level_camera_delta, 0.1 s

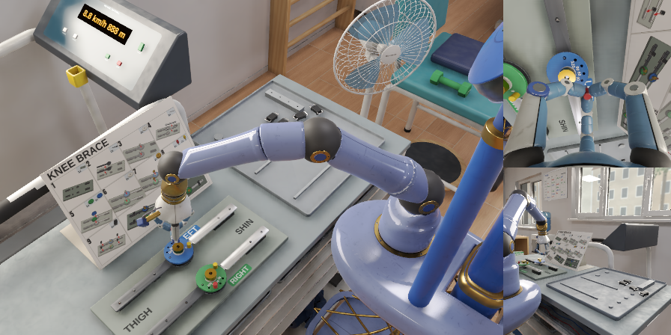R -195 1044 776, -12 99 3, -21 -6 98, 8, tips 0 -12 132, 10 5 132, -10 6 132. Base. Camera 1138, 1 72 69, 100 -1 0

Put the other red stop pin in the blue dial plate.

R490510489500500501492t500504497i497498498m505497496 B500500500
